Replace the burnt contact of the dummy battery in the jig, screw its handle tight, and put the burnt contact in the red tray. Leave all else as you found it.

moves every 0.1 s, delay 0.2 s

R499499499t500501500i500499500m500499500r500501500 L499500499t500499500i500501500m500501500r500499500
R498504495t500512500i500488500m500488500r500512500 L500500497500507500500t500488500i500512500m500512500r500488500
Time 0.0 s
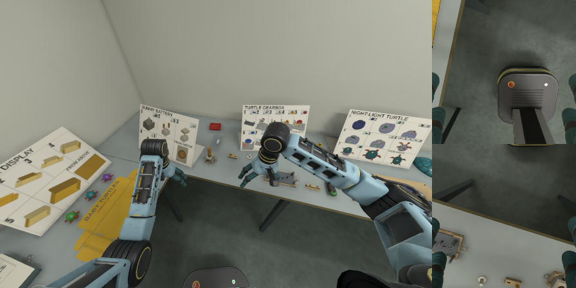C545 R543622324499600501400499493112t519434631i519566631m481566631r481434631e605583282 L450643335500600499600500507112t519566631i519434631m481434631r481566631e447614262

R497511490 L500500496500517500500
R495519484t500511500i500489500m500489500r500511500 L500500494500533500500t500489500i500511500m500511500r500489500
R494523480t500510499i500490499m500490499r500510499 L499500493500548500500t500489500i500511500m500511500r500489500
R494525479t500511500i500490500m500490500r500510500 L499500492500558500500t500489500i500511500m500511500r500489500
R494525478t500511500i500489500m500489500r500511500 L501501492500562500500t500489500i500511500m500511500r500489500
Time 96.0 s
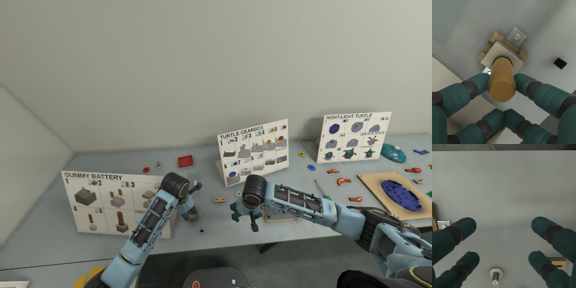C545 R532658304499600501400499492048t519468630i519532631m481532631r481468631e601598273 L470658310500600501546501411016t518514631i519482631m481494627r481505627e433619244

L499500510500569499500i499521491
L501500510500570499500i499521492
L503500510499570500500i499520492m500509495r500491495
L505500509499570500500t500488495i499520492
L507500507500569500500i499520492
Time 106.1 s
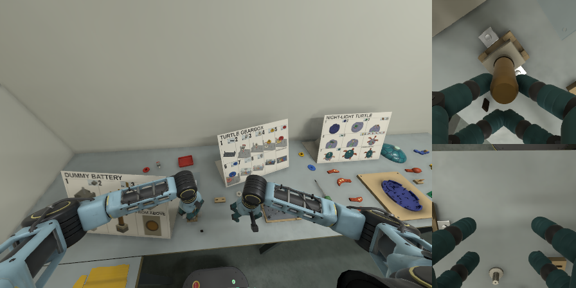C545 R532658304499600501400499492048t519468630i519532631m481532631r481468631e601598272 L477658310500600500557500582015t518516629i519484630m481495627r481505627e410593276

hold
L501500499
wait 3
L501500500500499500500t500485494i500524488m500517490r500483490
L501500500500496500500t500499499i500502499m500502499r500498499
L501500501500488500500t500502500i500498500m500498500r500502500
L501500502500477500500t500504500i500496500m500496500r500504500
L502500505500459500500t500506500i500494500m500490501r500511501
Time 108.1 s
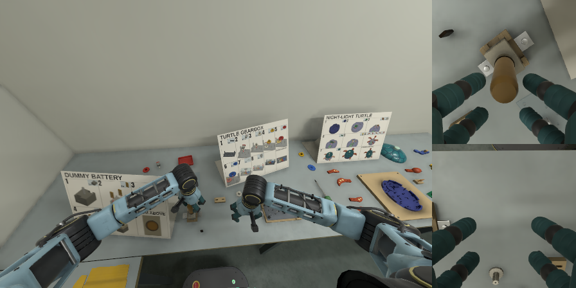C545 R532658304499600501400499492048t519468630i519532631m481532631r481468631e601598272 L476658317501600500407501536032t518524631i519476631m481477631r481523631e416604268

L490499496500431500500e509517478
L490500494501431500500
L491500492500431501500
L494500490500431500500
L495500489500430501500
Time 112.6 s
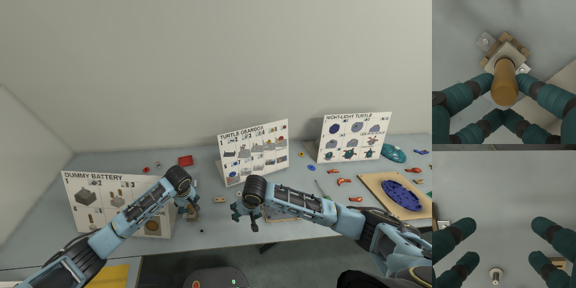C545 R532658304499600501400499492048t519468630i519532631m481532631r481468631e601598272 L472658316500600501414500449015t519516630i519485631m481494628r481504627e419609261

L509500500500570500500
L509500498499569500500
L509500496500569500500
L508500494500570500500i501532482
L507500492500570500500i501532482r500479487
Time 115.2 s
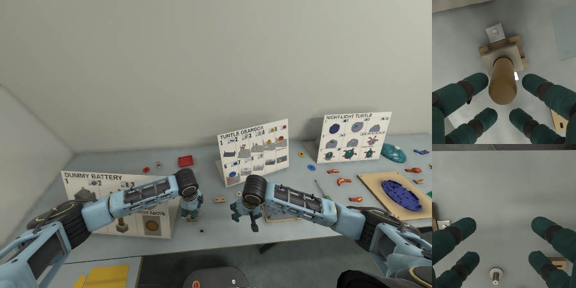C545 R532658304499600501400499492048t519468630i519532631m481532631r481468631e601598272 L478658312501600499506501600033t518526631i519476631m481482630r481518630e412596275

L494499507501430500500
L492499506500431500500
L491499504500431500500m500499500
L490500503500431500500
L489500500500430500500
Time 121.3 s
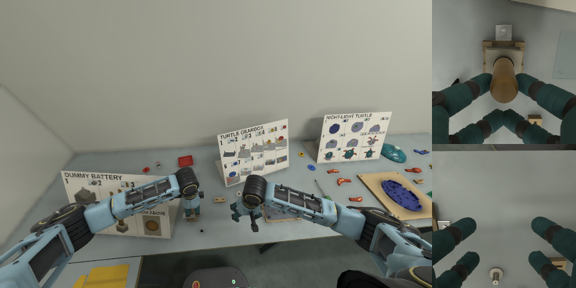C545 R532658304499600501400499492048t519468630i519532631m481532631r481468631e601598272 L478659312500600500513500599015t519515630i519484630m481495627r481505627e411595276

L499500496500523500500t499478490i501535479
Li501535479
Li501535479
Lt500478490i501535479m500523485
Li501534479
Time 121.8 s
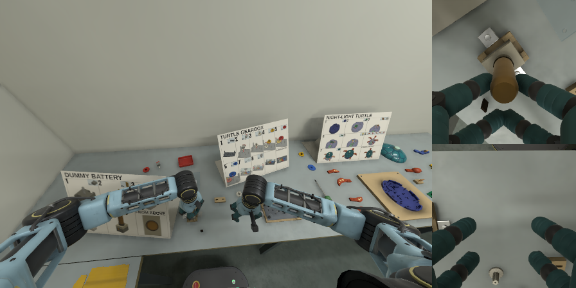C545 R532658304499600501400499492048t519468630i519532631m481532631r481468631e601598272 L477659310500600500557500582015t518516630i519484630m481495627r481505627e410592277

Lt500483493i501527486m500518489r500482489
L500499500500499499500t500494498i500510497m500506497r500494497
L500499500499496499500t500501500i500499500m500499500r500501500
L500499501499487500500t500503500i500497500m500497500r500503500
L501500502500476500500t500505500i500495500m500495500r500505500
L502500505500459500500t500508500i500493500m500488502r500513502
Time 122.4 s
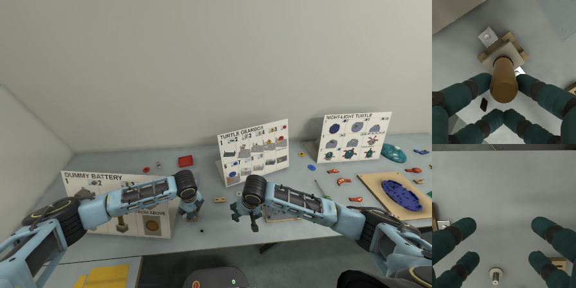C545 R532658304499600501400499492048t519468630i519532631m481532631r481468631e601598272 L478658310501600499553500585020t518518630i519482631m481493627r481507628e410593277

L502499507500445500500t500507501m500487503r500514503
L500499508500435500500t500503501i500497500m500488503r500512503
L498499509501432500500m500492502r500508502
L496499509501431500500
L495499508500431500500m500497501
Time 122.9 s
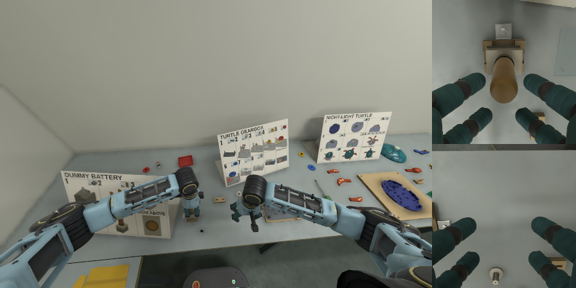C545 R532658304499600501400499492048t519468630i519532631m481532631r481468631e601598272 L478658313501600500475501597033t518525631i519476631m481479630r481521630e413597274

L492500506500430500500r500502500
L491500504500430500500
L490499502500430500500
L490499500500431500500
L489500498500431500500
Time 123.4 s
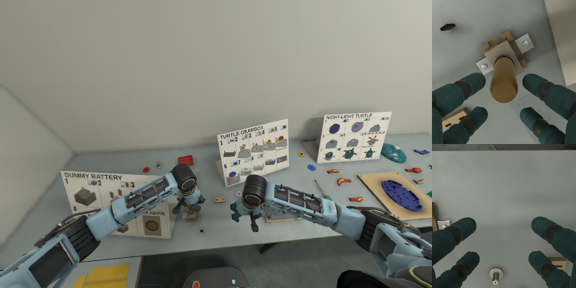C545 R532658304499600501400499492048t519468630i519532631m481532631r481468631e601598272 L475658317501600501403501525032t518524631i519476631m481476631r481524631e415603268

L489500496500431501500
L490500494500431501500e511517478
L492500493500431500500
L494500491500431500500
L496500489500430500500
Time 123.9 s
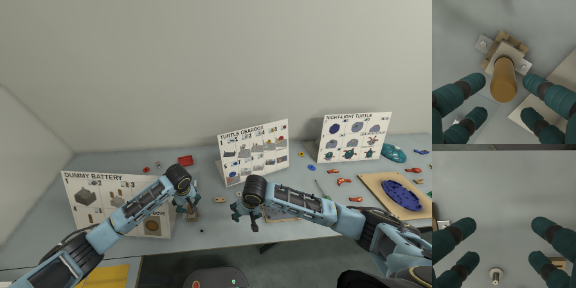C545 R532658304499600501400499492048t519468630i519532631m481532631r481468631e601598272 L471658316500600500431500428032t518524631i519476631m481476631r481524631e419610259

L497499488500430501500
L499500488500431501500
L502500489500431501500
L504500489500431501500
L507500490500431501500
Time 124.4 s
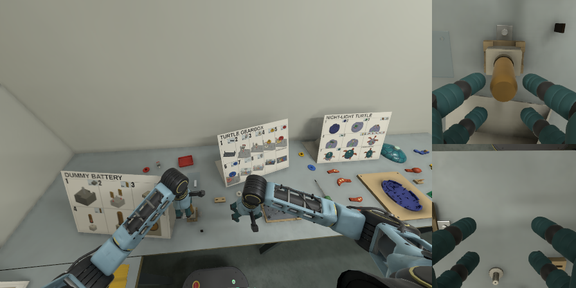C545 R532658304499600501400499492048t519468630i519532631m481532631r481468631e601598272 L470658312500600500530500404032t518524631i519476631m481476631r481524631e428617248

L508500492500431501500
L510500494500431501500
L510499496500433501500
L509499497501444501500
L507499498501459501500e524499492
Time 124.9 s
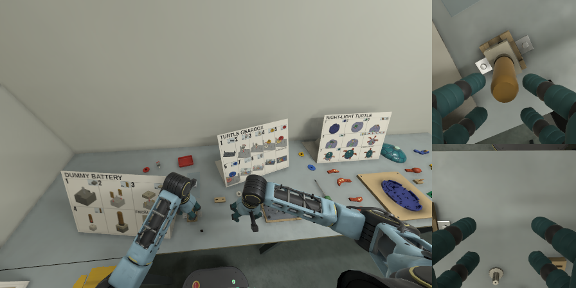C545 R532658304499600501400499492048t519468630i519532631m481532631r481468631e601598273 L473658309500600499598499479032t518524631i519476631m481476631r481524631e445621239

L504500499501477501500
L501500500
hold
hold
hold
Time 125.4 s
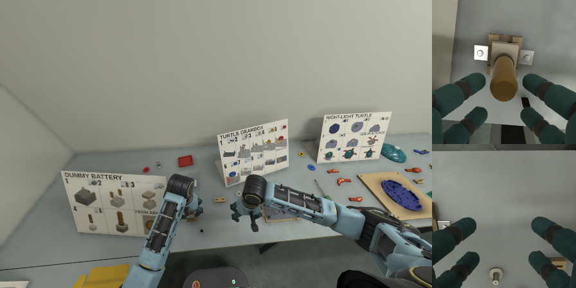C545 R532658304499600501400499492048t519468630i519532631m481532631r481468631e601598272 L474658308500600499599500517032t518524631i519476631m481476631r481524631e452620237

Lt500494500i500505500m500506500r500495500
Lt500488500i500511500m500512500r500489500
Li500511500m500512500r500489500
Lt500497499i500505499m500506498r500495499
Lt500487494i500522490m500520490r500480491
Lt501476486i500537477m500533478r500467479
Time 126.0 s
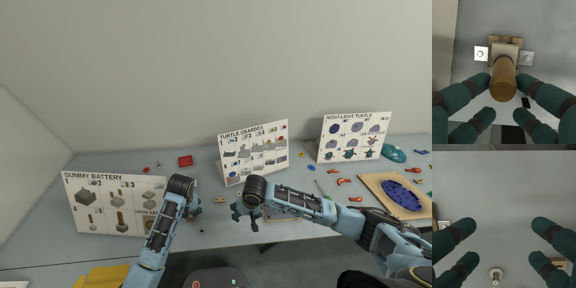C545 R532658304499600501400499492048t519468630i519532631m481532631r481468631e601598273 L474658308500600499599501516019t518517632i519481632m481487631r481515631e452620237

Lt501471482i500542470m500536472r500464473
Lt500471483i500542470m500529477r500470477
L500499499500502499500t500470483i500544468m500530476r500469476
L499499499500510499500
L496499499500522500500t500471483
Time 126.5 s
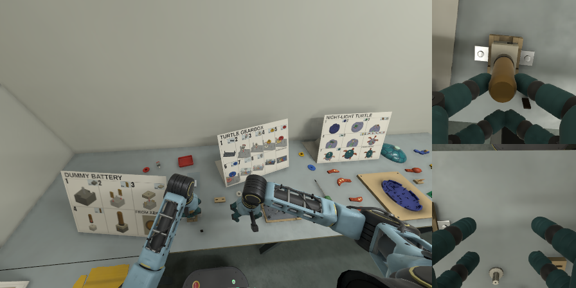C545 R532658304499600501400499492048t519468630i519532631m481532631r481468631e601598272 L474658308500600499599501516015t519514630i519483631m481496626r481506626e452620237

L493500499500540500500
L491500500500554500500
L490500503500563499500
L490500505500566499500
L491500506500566499500e460492522
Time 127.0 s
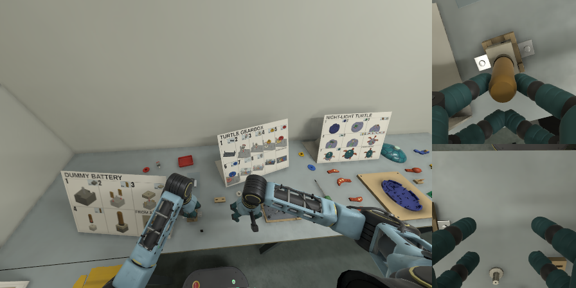C545 R532658304499600501400499492048t519468630i519532631m481532631r481468631e601598272 L472658309499600499590501456015t519514630i519483631m481496626r481506626e441620241

L493500507500566499500
L495500508500566499500
L497500510500566499500
L500500510500566500500
L502500510500566500500
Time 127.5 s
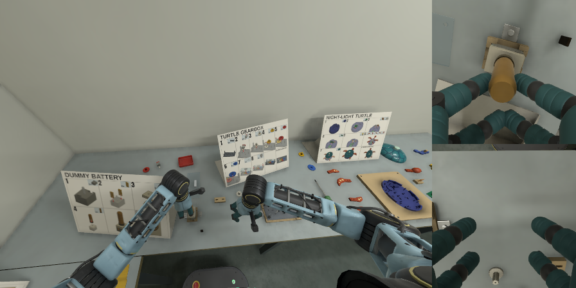C545 R532658304499600501400499492048t519468630i519532631m481532631r481468631e601598272 L470658313499600501510501401015t519514630i519483631m481496626r481506626e426616250

L504500509500567500500
L505500508499567500500
L506500506499566500500
L507500505500565500500i501544467
L508500503500559499500
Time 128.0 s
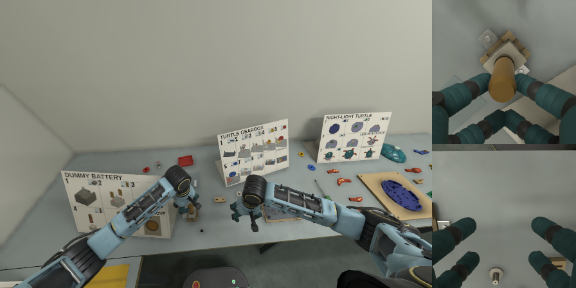C545 R532658304499600501400499492048t519468630i519532631m481532631r481468631e601598272 L472659316499600501421500439015t519514629i519483631m481496626r481506626e418609261

L507500501500551499500
L505500500500539500500
L504500500500529500500
L504500499500522500500
L504499499500520500500
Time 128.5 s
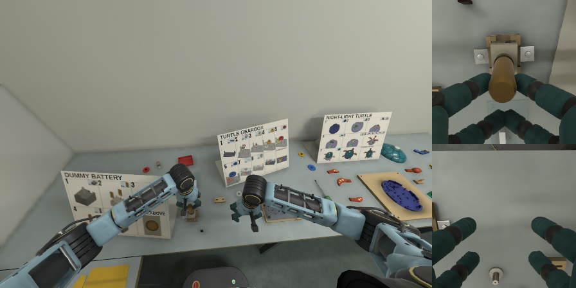C545 R532658304499600501400499492048t519468630i519532631m481532631r481468631e601598272 L474659317500600501400500508015t519514629i519483630m481496626r481506626e416605267

L503499498500520500500
L503499498500520500500
L503500498500520500500
L503500498500519500500t500471484i501544466
L502499498500519500500
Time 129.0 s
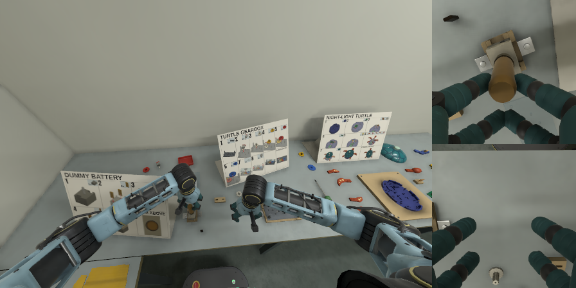C545 R532658304499600501400499492048t519468630i519532631m481532631r481468631e601598272 L476659317501600500407500538015t519514629i519483630m481496626r481506626e416603269

L502499497500520500500
L502499497500520500500i501544466
L503499497501520500500i501544466
L502499497501520499500i501544466
L502499497500520500500i501544466
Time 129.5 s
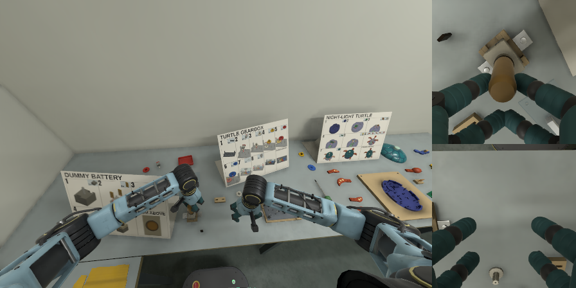C545 R532658304499600501400499492048t519468630i519532631m481532631r481468631e601598272 L477659316501600500423500564015t519514630i519483630m481496626r481506626e415601271

L502499496500520500500i501544466
L502499496500520500500t499472484i502544466
L502499496500520500500i502544466
L502499497500520500500i502544466
L502500496500520500500i502544466
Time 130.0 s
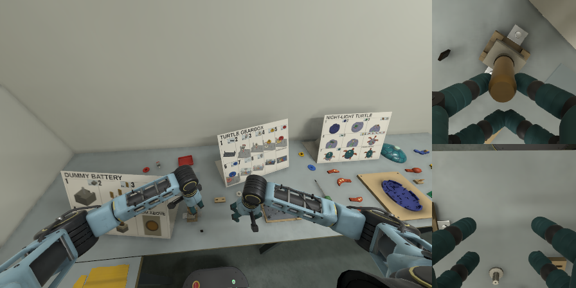C545 R532658304499600501400499492048t519468630i519532631m481532631r481468631e601598272 L478658315501600500445500584015t519514630i519484630m481496626r481506626e414599272

L501499496500519500500i502544466
L501499497500515500500i502544466
L500500498500511500500i502544466
L500500498500508500500i502544466
L500499498500508500500i502544466
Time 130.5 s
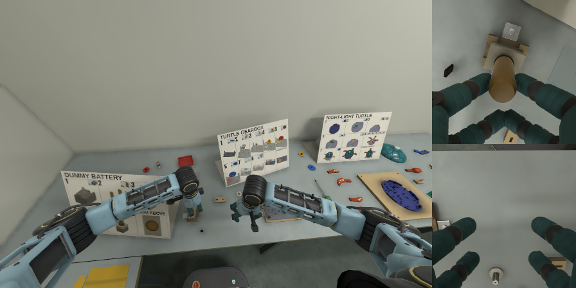C545 R532658304499600501400499492048t519468630i519532631m481532631r481468631e601598272 L479659314501600500468501595015t519514630i519484630m481496626r481506626e414598274

L501499498500507500500i502544466
L500500499500499500500i502544466
Li502544466
Li502544466
Li502544466
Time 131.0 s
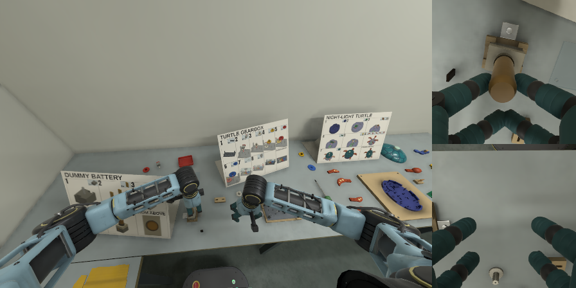C545 R532658304499600501400499492048t519468630i519532631m481532631r481468631e601598272 L479659314501600500472501596015t519514630i519484630m481496626r481506626e413598274

Li502544466
Rt500504500i500496500m500495500r500504500 Lt499477489i502538475m500525482r500474482
Rt500504501i500497500m500498500r500503500 Lt500491496i501517493m500511494r500489494
Rt500505500i500492499m500492499r500508499 L499499499t500501500i500499500m500499500r500501500
Rt500504500i500495500m500495500r500508500 Lt500503500i500497500m500497500r500503500
Rt500505500r500504500 Lt500504500i500495500m500495500r500504500
Ri500496501m500496501r500503501 Lt500513501i500488500m500483503r500515503
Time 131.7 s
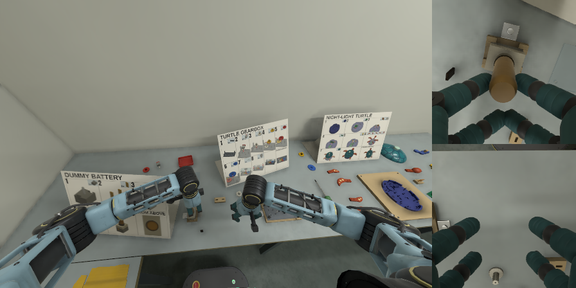C545 R532658304499600501400499492040t519472631i519528630m481528631r481472630e601598272 L478659314501600500471501596018t519516630i519482631m481495627r481507627e413598274

Rt500504501i500496501m500496501r500504501 Lt500514501m500482504r500517503
Rt500504500i500496500m500496500 Lt500508501i500493500m500483504r500516503
Rt500504499i500494498m500494498r500506498 Lm500489502r500510502
Rt500502500i500498500m500498500r500501500 Lr500506501
hold
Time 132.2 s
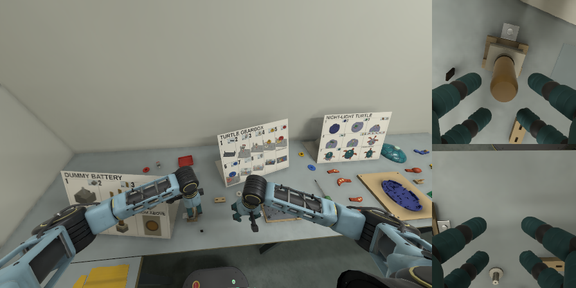C545 R532658304499600501400499492028t519478631i519522631m481522631r481479631e601598272 L478658314501600500471501596042t519530631i519471631m481476630r481524630e413598274

Rm500501501 Lm500498500
L500498499
L500492499r500501500
R499500499 L500483499
R491501496 L500470496
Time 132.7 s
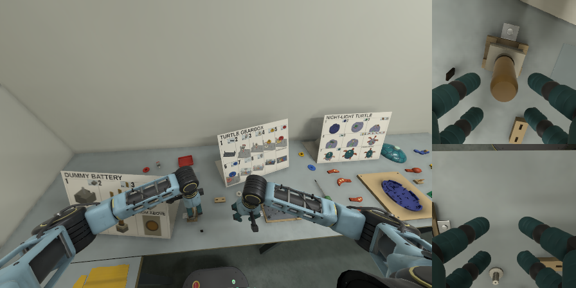C545 R532658304499600501400499492025t519479631i519521631m481521631r481479631e601598272 L478658314501600500471501596041t519529631i519471631m481472631r481528631e413597274

R482502493 L499462490500499500500
R470504489 L495466474500497500500
R461505486 L489477457500495500500
R455505484 L479488448500493500500
R453505483 L468494447499492500500
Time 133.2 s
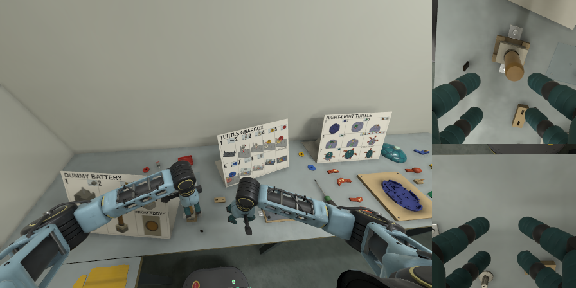C545 R523659301499600501400499492025t519479631i519521631m481521631r481479631e594602274 L477645306501600501469500595041t519529631i519471631m481472631r481529631e408595272

R453505483 L456498456499491500500
R454506484 L448499465499491501500
R454506484 L443500474499491501500
R454507484 L440500480499491501500
R457511485 L439501483499492501500
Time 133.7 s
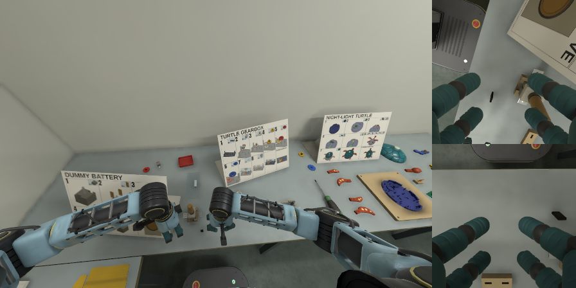C545 R503662294499600501400500492025t519480631i519521631m481521631r481479631e577609277 L459643289501600501457499590041t519529631i519471631m481472631r481529631e389588256

R461516486 L439500484499492501500
R472519490 L444500485499492500500
R484519494 L450499487499491500500
R495513497 L462499490500492501500
L473499493500494501500
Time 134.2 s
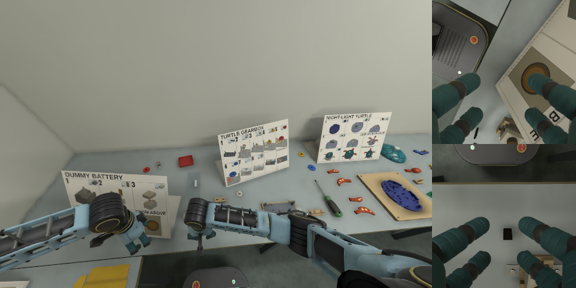C545 R488669290500600501400500492025t519480631i519521631m481521631r481479631e563611276 L433644282502600500445501584041t519529631i519471631m481472631r481529631e377565238

L485500496500496501500
hold
hold
L501499499500500500500
L501499499
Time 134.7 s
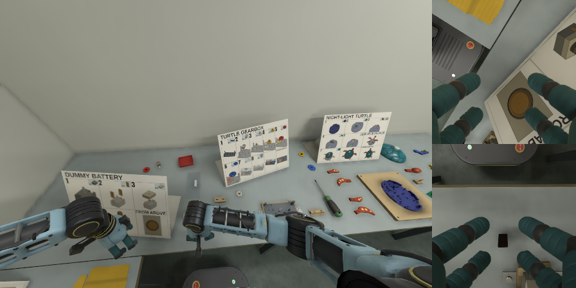C545 R487670290499600501400499492025t519480631i519521631m481521631r481479631e562612275 L425644281501600500440500580041t519529631i519471631m481472631r481529631e375558233

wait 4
R502500500 L502499499
hold
hold
hold
R501506499500499500500t500501500i500499500m500499500r500501500
